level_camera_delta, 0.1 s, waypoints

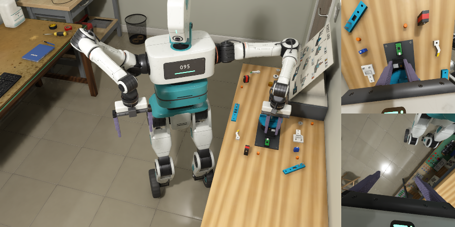R -198 1047 1060, 0 100 0, 98 0 20, 128. L 454 1210 1198, 0 100 0, -96 0 29, 39. Base. Camera 2110, -3 67 74, 100 4 0

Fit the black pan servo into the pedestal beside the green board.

R500500500 L500504500500500500490 B500500500
